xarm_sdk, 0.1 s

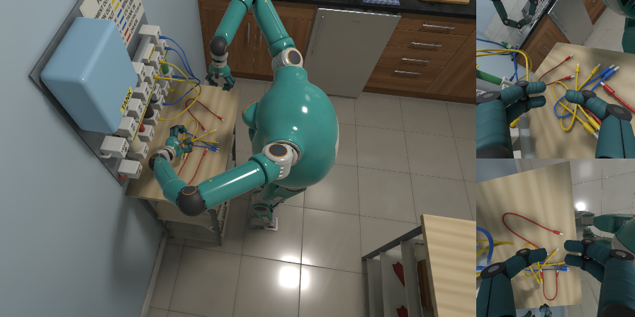R 319 -187 1054, 2 -2 -100, -99 12 -3, 23, tips 0 -21 129, 12 19 130, -12 20 131. L 428 58 999, -21 -88 -43, -56 46 -69, 26, tips 0 22 130, 12 -21 130, -12 -21 130. Base. Camera 94 749 2109, 7 -48 -88, -99 -15 0
right.set_servo_cartesian([319.5, -186.6, 1054.0, -178.5, -1.0, -97.1])
right.set_gripper_position(156)
right.move_thumb(0.0, -20.6, 129.3)
right.move_index(11.5, 19.4, 130.4)
right.move_middle(-11.5, 19.9, 130.6)
left.set_servo_cartesian([427.7, 57.6, 998.8, -121.8, -36.0, -173.3])
left.set_gripper_position(175)
left.move_thumb(0.0, 22.1, 129.6)
left.move_index(11.5, -20.9, 130.3)
left.move_middle(-11.5, -21.0, 130.4)
base.move(0.0, 0.0, 0.0)

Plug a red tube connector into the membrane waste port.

right.set_servo_cartesian([317.2, -187.0, 1030.0, -179.4, -0.4, -89.1])
right.set_gripper_position(154)
right.move_thumb(0.0, -20.4, 129.3)
right.move_index(11.5, 20.2, 130.6)
right.move_middle(-11.5, 19.8, 130.6)
left.set_servo_cartesian([416.4, 62.6, 998.4, -120.3, -42.1, -172.2])
left.move_thumb(0.0, 22.1, 129.9)
left.move_index(11.5, -21.2, 130.2)
left.move_middle(-11.5, -22.0, 130.5)
